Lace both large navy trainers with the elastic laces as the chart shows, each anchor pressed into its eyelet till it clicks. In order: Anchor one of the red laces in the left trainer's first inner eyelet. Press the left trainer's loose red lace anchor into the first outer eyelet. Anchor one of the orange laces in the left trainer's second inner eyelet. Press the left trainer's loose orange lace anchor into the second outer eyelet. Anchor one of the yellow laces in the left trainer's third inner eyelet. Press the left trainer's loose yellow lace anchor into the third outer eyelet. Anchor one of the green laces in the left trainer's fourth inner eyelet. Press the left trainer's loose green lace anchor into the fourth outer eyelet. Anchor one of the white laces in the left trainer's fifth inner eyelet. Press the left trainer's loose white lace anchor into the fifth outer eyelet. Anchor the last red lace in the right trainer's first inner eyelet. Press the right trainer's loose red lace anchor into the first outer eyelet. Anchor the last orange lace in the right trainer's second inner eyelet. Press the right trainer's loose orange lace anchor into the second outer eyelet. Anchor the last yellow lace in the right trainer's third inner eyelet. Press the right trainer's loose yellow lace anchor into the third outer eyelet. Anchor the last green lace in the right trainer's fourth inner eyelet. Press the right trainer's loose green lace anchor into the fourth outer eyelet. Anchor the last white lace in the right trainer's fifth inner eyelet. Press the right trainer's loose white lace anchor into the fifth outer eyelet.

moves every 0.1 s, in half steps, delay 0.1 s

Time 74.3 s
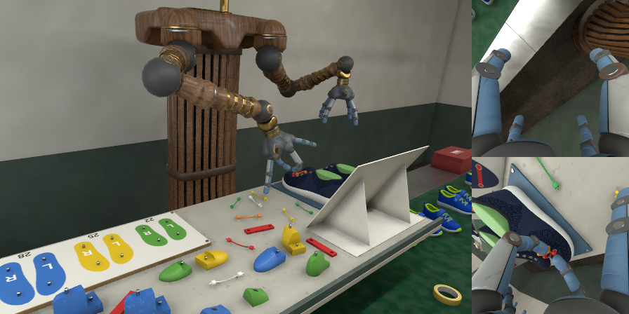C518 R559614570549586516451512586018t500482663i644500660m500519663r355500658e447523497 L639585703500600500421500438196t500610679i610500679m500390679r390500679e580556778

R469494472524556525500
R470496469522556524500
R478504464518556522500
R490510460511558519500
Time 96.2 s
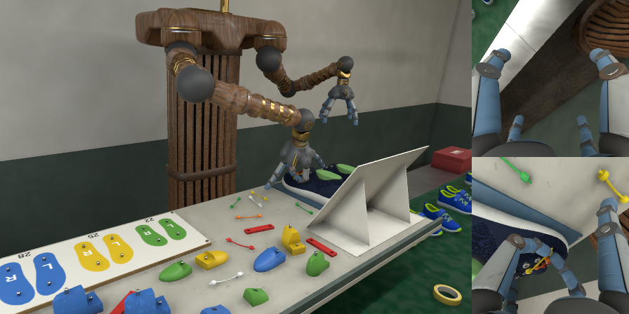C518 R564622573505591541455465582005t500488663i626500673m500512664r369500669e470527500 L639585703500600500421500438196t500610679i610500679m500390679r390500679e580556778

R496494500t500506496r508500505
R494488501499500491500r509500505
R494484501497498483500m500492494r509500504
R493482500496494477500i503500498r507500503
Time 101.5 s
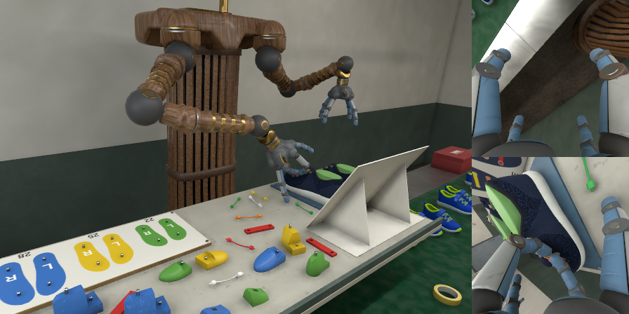C518 R568617571565571525438531572005t500488663i627499672m499512664r384500676e434545502 L639585703500600500421500438196t500610679i610500679m500390679r390500679e581556778

R498498501503500498500
Ri495500502
Ri495500502
Ri495500502
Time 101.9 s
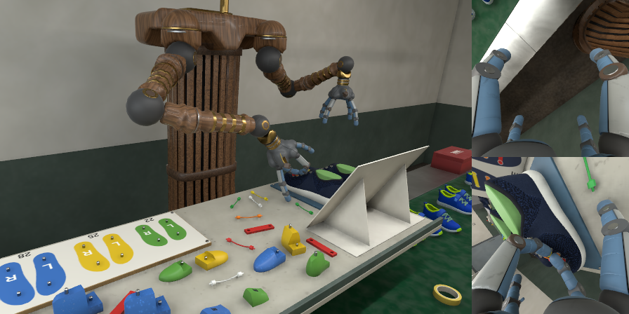C518 R568617571565571526438531572005t500488663i621500675m499512664r384500677e434545502 L639585703500600500421500438196t500610679i610500679m500390679r390500679e581556778

hold
R498498501501500497500t500509493i499500500m500486489
Rt500502499i502500499m500497498
R498498501502500499500t500499500m500501500
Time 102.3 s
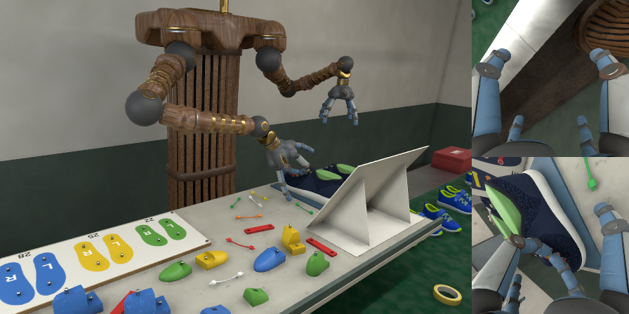C518 R568617571566570526438531572005t500488663i616500677m499512664r384500677e433546502 L639585703500600500421500438196t500610679i610500679m500390679r390500679e580556778

Rt500498500m500502500
Rt500497500m500503500
Rt500497500m500503500
Rm500503500
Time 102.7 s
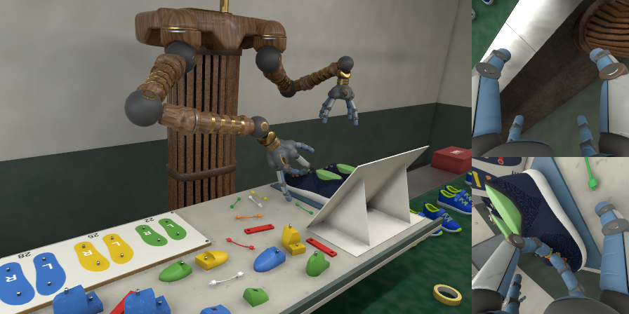C518 R569617571566570527438531573008t500486664i618500676m499514664r384500677e433546502 L639585703500600500421500438196t500610679i610500679m500390679r390500679e580556778

Ri512500494r488500494
R496498500i516500491m500501499r483500491
R494494501i513500493r483500490
R494492501498500501500i511501493r486500491
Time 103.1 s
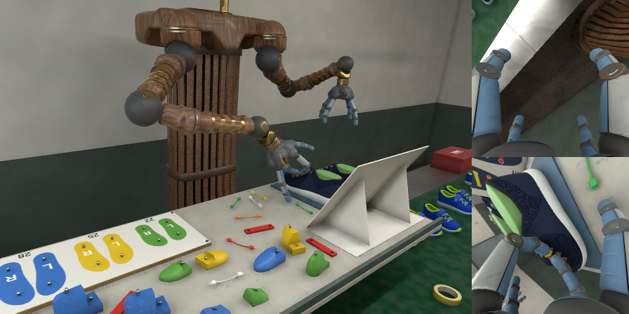C518 R569617571566570527438531573012t500484663i625499673m499516664r374500672e433546502 L639585703500600500421500438196t500610679i610500679m500390679r390500679e580556778

R494490501496502505500i513501490r491500493
R496490505490504511500i511501491r492500494
R500490507484508519500i509500493m501500500r494500495
R503490510477512528500r494500496
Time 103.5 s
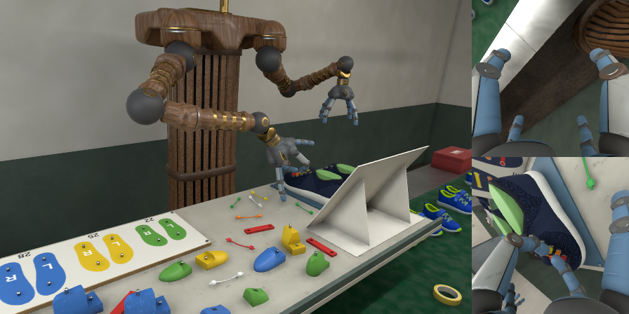C518 R568615571564573523438531572012t500484663i641500662m499516663r360500663e436544501 L639585703500600500421500438196t500610679i610500679m500390679r390500679e580556778

R503490510475514532500i502500498
R503490510472512531500r498500498
R503490510472512531500r499500499
R502492508478512525500i501500499
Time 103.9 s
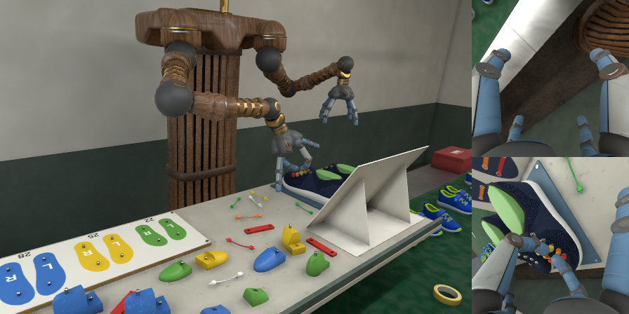C518 R568614572548588504438531572012t500484663i645500658m500516663r355500658e459536500 L639585703500600500421500438196t500610679i610500679m500390679r390500679e580556778

R500494504488506514500
hold
R495498499498500501500
hold
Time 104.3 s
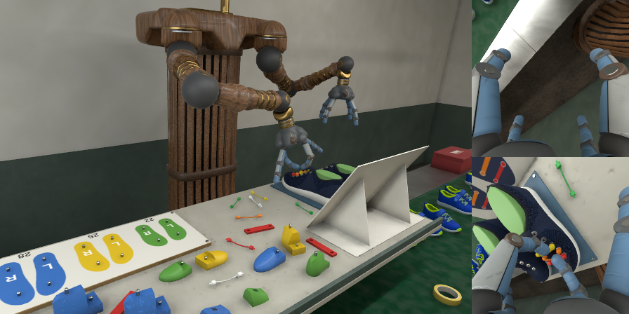C518 R569613573537593493438530572012t500484663i646500657m500516663r354500657e473531502 L639585703500600500421500438196t500610679i610500679m500390679r390500679e580556778

Rt500505500m500495500
R497502499
R496504498t500506500m500495500
R494504494t500506500m500495500
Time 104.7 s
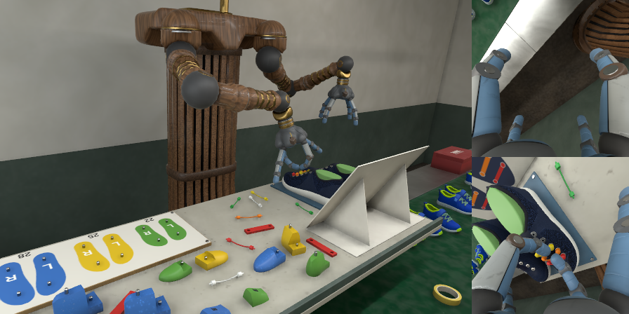C518 R568613573537593492438531572006t500488663i646500657m500513663r354500657e474531502 L639585703500600500421500438196t500610679i610500679m500390679r390500679e580556778

R494506494m500495500
R498508497t500501499m500498499
R500508500t500506495i496500503m500490493r504500503
R500508500t500512490i493500506m500482485r507500506
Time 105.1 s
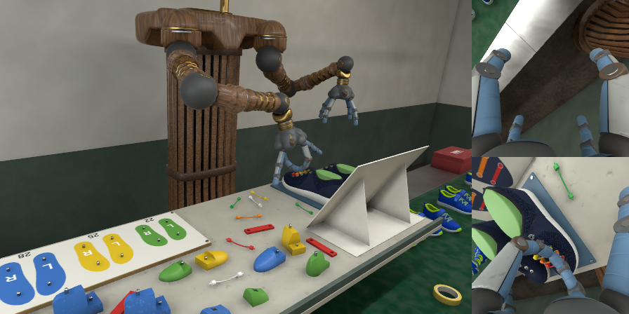C518 R568615572537593492438531572000t500493664i646500657m500509664r354500657e473532502 L639585703500600500421500438196t500610679i610500679m500390679r390500679e580556778

R502508499t500510492i492500506m500484488r508500506
R502508499t500507495i493500505m500489492r508500506
R502508499t500504498i494500505m500493496r507500505
R502510499t500502499i497500503m500495497
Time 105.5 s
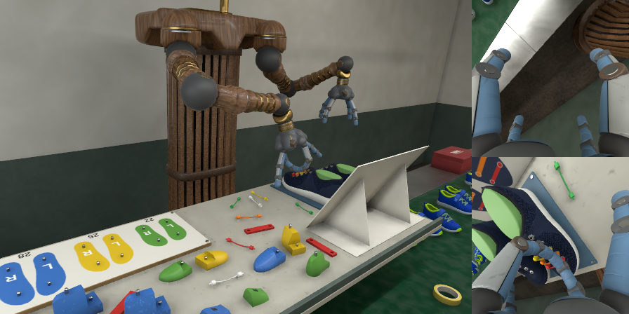C518 R569616572537593492438531572000t500495662i637500664m500508662r363500664e473532502 L639585703500600500421500438196t500610679i610500679m500390679r390500679e580556778

Ri499500501r501500501
Rr498500499
Ri502500499
Rr498500499
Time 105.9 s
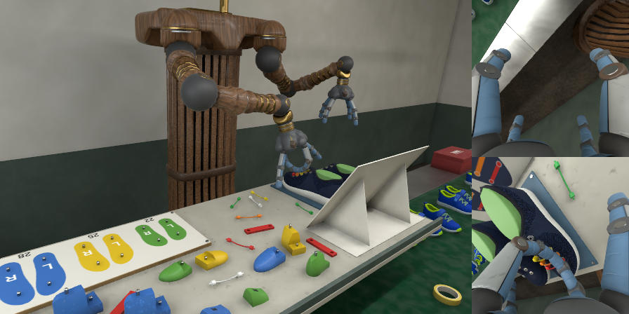C518 R569616572537593492438531572000t500494661i635500666m500509662r365500666e473533502 L639585703500600500421500438196t500610679i610500679m500390679r390500679e580556778

Ri501500499r499500499
Ri502500499
hold
R497500499i500500499
Ri500500499
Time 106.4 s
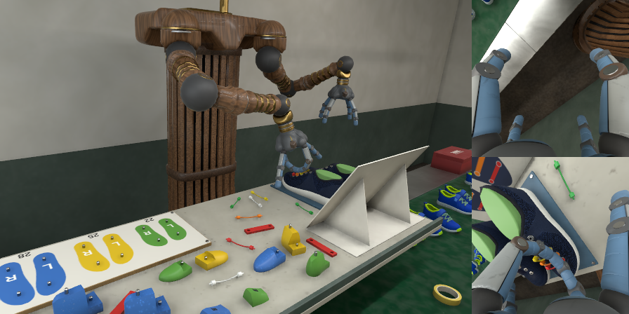C518 R569616572537593492438531572000t500494661i639500664m500509662r363500665e473533502 L639585703500600500421500438196t500610679i610500679m500390679r390500679e580556778

R498500501i499500500r499500500
hold
R496498500
Rr499500499
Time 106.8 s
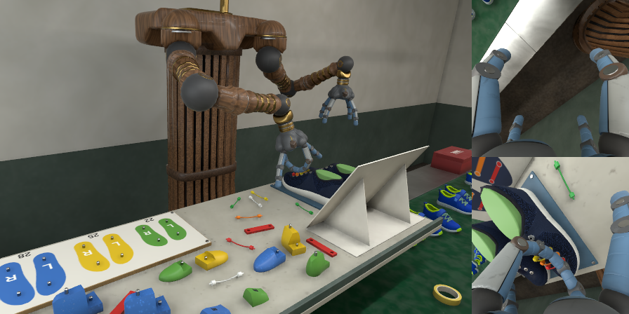C518 R569616572537593492438531572000t500494662i637500664m500509663r362500664e473532502 L639585703500600500421500438196t500610679i610500679m500390679r390500679e580556778

Rt500503498m500493496r497500498
Rt500504497i499500501r498500498
R498500501m500492495r501500500
R500504500t500501498i501500500m500496496r498500498
R502508499t500494499i505500496m499503498r491500492
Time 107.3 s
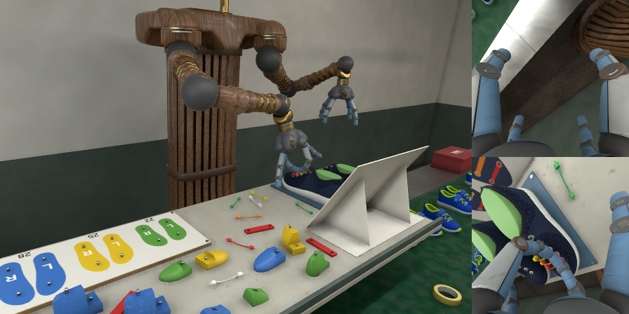C518 R569616572537593492438531572000t500494662i637500665m501509663r363500665e473532502 L639585703500600500421500438196t500610679i610500679m500390679r390500679e580556778

Rt500489501i508500493m499509500r490500492
Rt500488502i507500494m500509502
Rt500489504m500507502
Rt500495502r496500497
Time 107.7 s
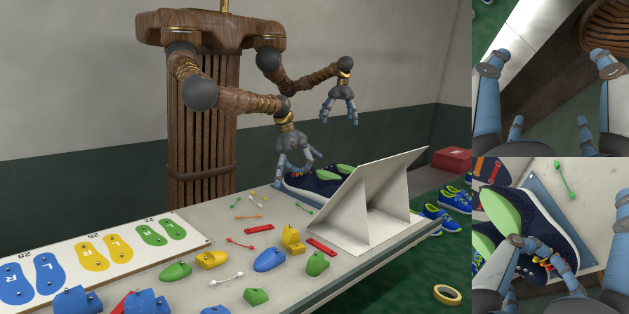C518 R569617572537593492438531572011t500485662i644500659m500515662r358500661e474533502 L639585703500600500421500438196t500610679i610500679m500390679r390500679e580556778

Rt500499501
hold
R496496500
R495492499
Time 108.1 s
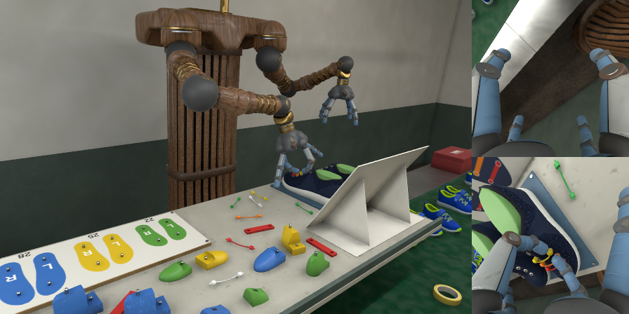C518 R569617572537593492438531572017t500481663i646500657m500518663r355500658e474533502 L639585703500600500421500438196t500610679i610500679m500390679r390500679e580556778

R493482500
R489474502
R482476497501506502500
R473484490504518502500
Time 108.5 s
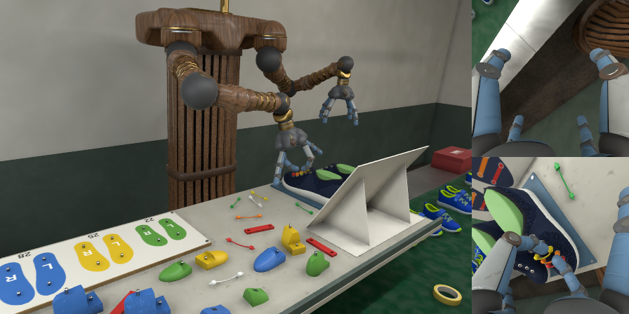C518 R568614572537593492438530572018t500481663i646500657m500518663r354500657e473531502 L639585703500600500421500438196t500610679i610500679m500390679r390500679e580556778

R458494485511536503500
R448502480516552504500
R444504477519562505500
R444504477521564504500
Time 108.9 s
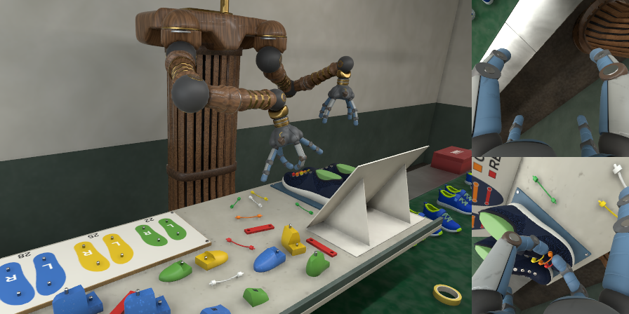C518 R562612569533594491453525585018t500481663i646500657m500518663r354500657e465535501 L639585703500600500421500438196t500610679i610500679m500390679r390500679e580556778

R444506477521564504500
R443506478519564505500
R443506478519564505500
R444506477519564505500e437540512
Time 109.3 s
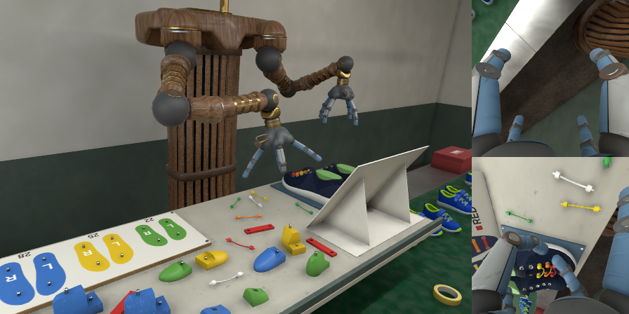C518 R548613564525596492505507600018t500481663i646500657m500518663r354500657e451546502 L639585703500600500421500438196t500610679i610500679m500390679r390500679e580556778

R446510476519564505500
R447514478515564505500
R448522480513564506500
R451526481509564507500
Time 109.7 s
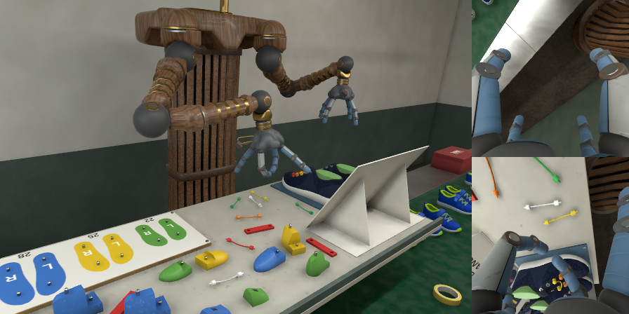C518 R536616559519598495552494585018t500481663i646500657m500518663r354500657e436556505 L639585703500600500421500438196t500610679i610500679m500390679r390500679e580556778

R451528481507566508500
R450528479507566508500
R448530480509566507500e453540531
R448530480509566507500e459508513
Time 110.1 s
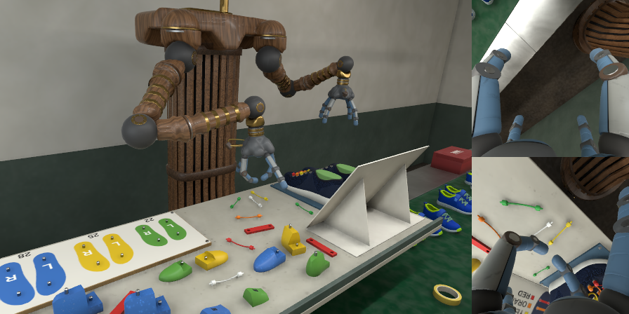C518 R526622555512599494587493549018t500481663i646500657m500518663r354500657e425567512 L639585703500600500421500438196t500610679i610500679m500390679r390500679e580556778

R450528479507566508500e461502512
R450526479507566508500e456518524
R451526481509564507500e456504517
R454526481507558508500e457496510
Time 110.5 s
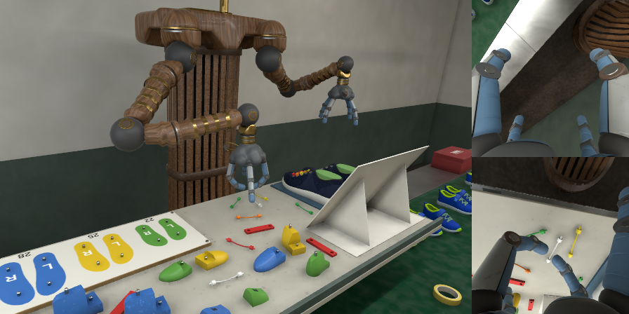C518 R515628550505600496600495499018t500481663i646500657m500518663r354500657e415571517 L639585703500600500421500438196t500610679i610500679m500390679r390500679e580556778

R463520485506544506500e468506517
R476512491504528502500
R485504495501514502500
R495502499
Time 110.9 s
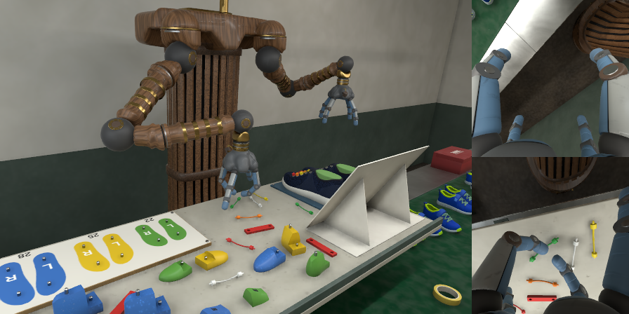C518 R507633547501600500594500465018t500481663i646500657m500518663r354500657e407572521 L639585703500600500421500438196t500610679i610500679m500390679r390500679e580556778

hold
hold
R498508504500498500500
R499516505500496500500
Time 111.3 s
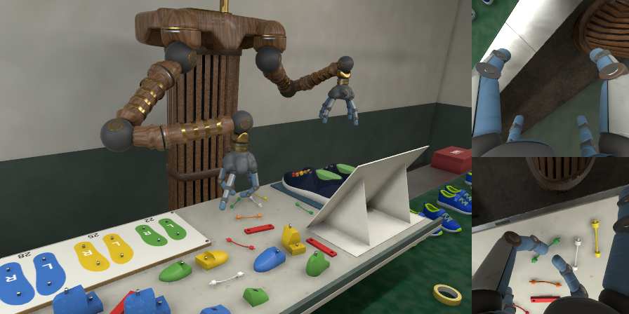C518 R507633547500600500593500464018t500481663i646500657m500518663r354500657e407572521 L639585703500600500421500438196t500610679i610500679m500390679r390500679e580556778

R499522505500496500500
R498524504500496500500
R498520504
R498512501
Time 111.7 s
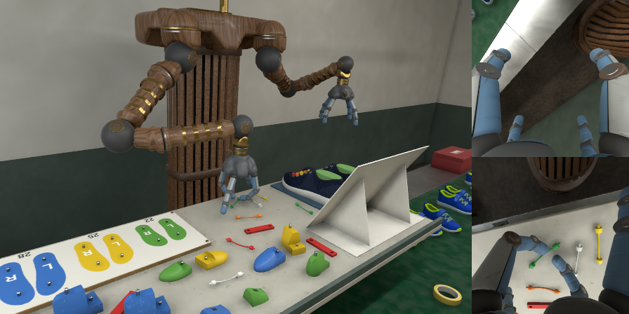C518 R507638548499600500594501466018t500481663i646500657m500518663r354500657e407573522 L639585703500600500421500438196t500610679i610500679m500390679r390500679e580556778

hold
hold
hold
Rt500505500m500495500
R496500500
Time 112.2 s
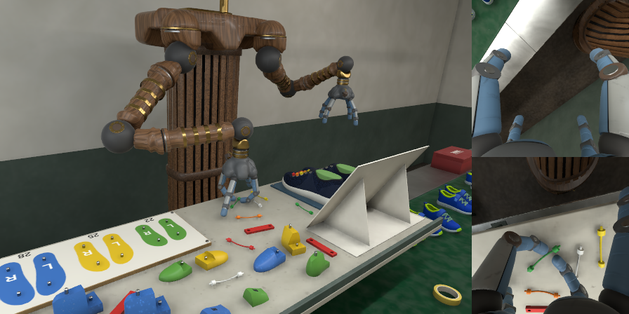C518 R507639548499600500594501466017t500481663i646500657m500518663r354500657e407574522 L639585703500600500421500438196t500610679i610500679m500390679r390500679e580556778

Rt500505500m500495500
Rt500505500m500495500
Rt500505500m500495500
Rt500505500m500495500
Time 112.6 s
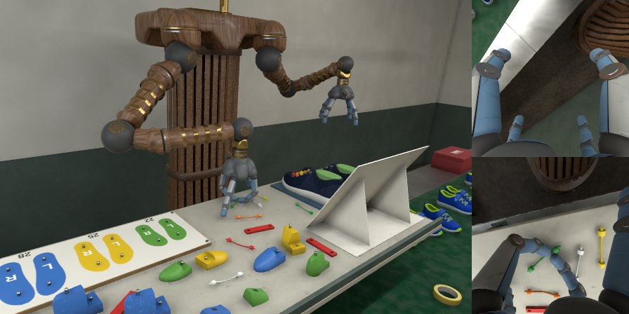C518 R507640548500600500594500466006t500488663i646500657m500513663r354500657e406574522 L639585703500600500421500438196t500610679i610500679m500390679r390500679e580556778

Rt500501499m500499499
Rt500503498i497500502m500496497r503500503
Rt500504497i493500506m500494496r507500506
Ri492500506r508500506
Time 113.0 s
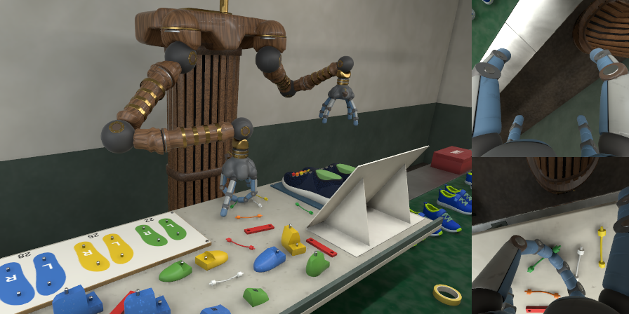C518 R507640548499600500594501466000t500492662i644500659m500509662r355500659e406574522 L639585703500600500421500438196t500610679i610500679m500390679r390500679e580556778

R497496499t500503498i492500506m500495497r508500506
R498490501i492500506r508500506
R497482502i494500505m500496497r508500505
R496468498t500502498i494500504r508500505
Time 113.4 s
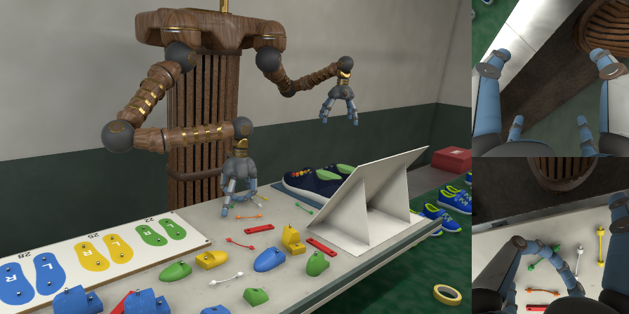C518 R507638548499600500594501466000t500492663i634500666m500509663r366500667e407574522 L639585703500600500421500438196t500610679i610500679m500390679r390500679e580556778

R496458493i494500504
R493458492i496500502r502500501e496480486
R494464490i499500501r500501500e498466478
R496478493i501500499m500497498r498500499e502472480
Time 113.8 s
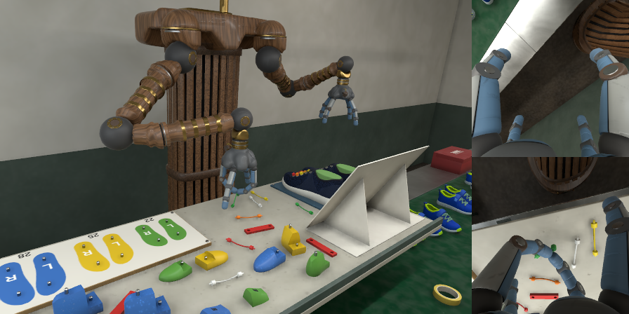C518 R506630547500600500594500466000t500491663i628500670m500508663r372500670e406571520 L639585703500600500421500438196t500610679i610500679m500390679r390500679e580556778

Ri502500499e499488491
Ri502500499r498500499
Ri502500499
hold
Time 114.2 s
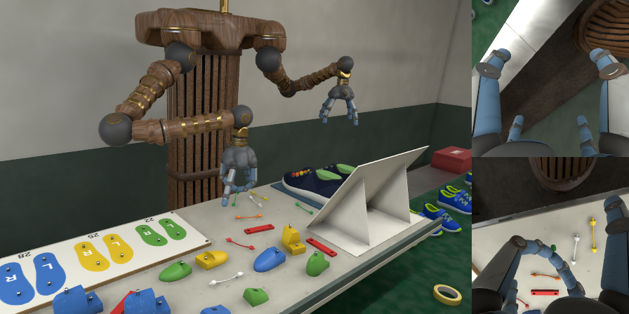C518 R506628546500600500594500466000t500491663i631500669m500508663r369500669e407567518 L639585703500600500421500438196t500610679i610500679m500390679r390500679e580556778

R497496499
R496486498
R501472497499498498500e507476484
R520456502493492500500e543438451
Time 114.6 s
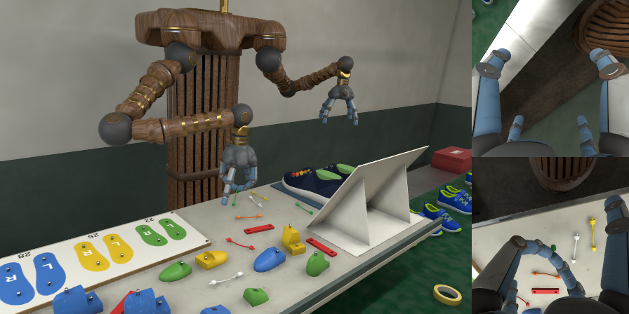C518 R506626545500600500594500467000t500491663i631500669m500508663r369500669e407567517 L639585703500600500421500438196t500610679i610500679m500390679r390500679e580556778

R537448508488488503500e587402427
R555452514483484506500e616410430
R565460519481482504500e629444455
R567466523480480505500
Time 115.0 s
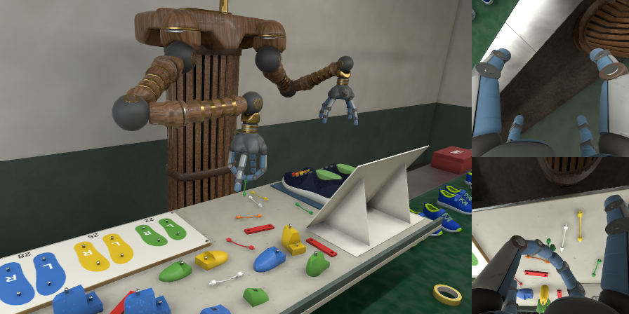C518 R516616547498599489597500476000t500491663i631500669m500508663r369500669e423550505 L639585702500600500421500438196t500610679i610500679m500390679r390500679e581556778

R571464525478478506500
R575462527476478507500
R580462529475476508500
R582462528476474510500e657452520
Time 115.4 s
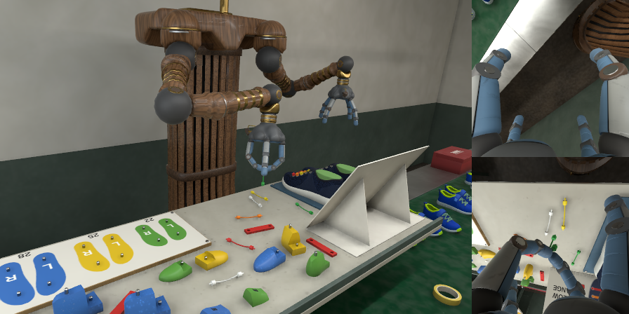C518 R532608552495596472600502492000t500491663i631500669m500508663r369500669e455543501 L639585703500600500421500438196t500610679i610500679m500390679r390500679e580556778

R582460528475474513500e650446529
R586460527473474514500e650446543
R590460530475474513500e641440553
R589468528479484508500e627418556
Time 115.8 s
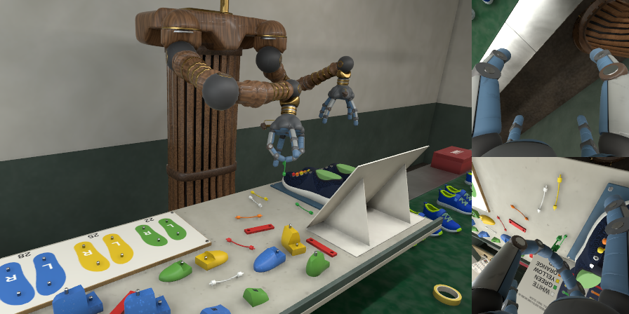C518 R552599557493588453599513511000t500491663i631500669m500508663r369500669e488532507 L639585703500600500421500438196t500610679i610500679m500390679r390500679e580556778

R583480522t500502499e602398553
R568494513511506498500e553414529
R548504506528512497500e507440503 Le502498499
R528514500541512499500e473472482
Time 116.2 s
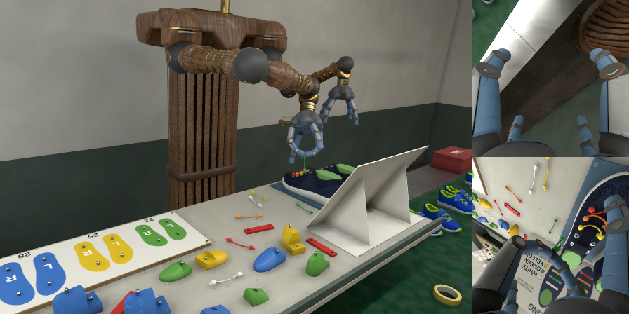C518 R570596561491587452598516512000t500492663i631500669m500509663r369500669e509513517 L640585703500600500421500438196t500610679i610500679m500390679r390500679e580556778

R514520501545508501500e460512473
R510528505533504501500e471532480
R510534513
R512534521499500498500
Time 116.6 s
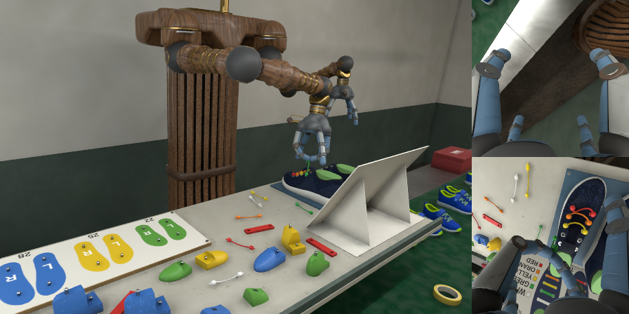C518 R574602563488596476598515510000t500492663i631500669m500509663r369500669e504512514 L639585702500600500421500438196t500610679i610500679m500390679r390500679e580556778

R515522526486498497500
R516516530476496496500
R518508529469496495500
R517504527467496496500
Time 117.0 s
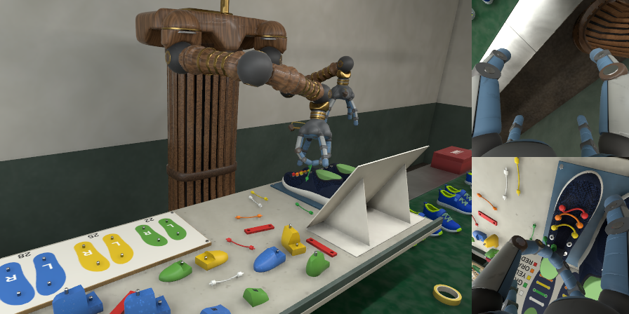C518 R578607568490593464598514510000t500492663i631500669m500509663r369500669e513515520 L639585703500600500421500438196t500610679i610500679m500390679r390500679e580556778

R514504524470496497500
R510502517477496497500e552486551
R507498512486498497500e536478537
R501498506493498497500e520482521 Le500496500
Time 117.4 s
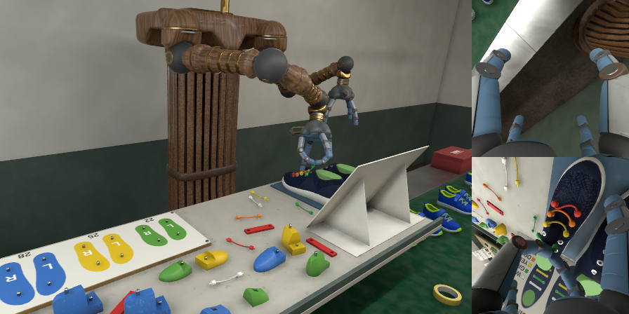C518 R582607572493584446598515510000t500492663i631500669m500509663r369500669e526513532 L639585703500600500421500438196t500610679i610500679m500390679r390500679e580556778

hold
hold
hold
hold
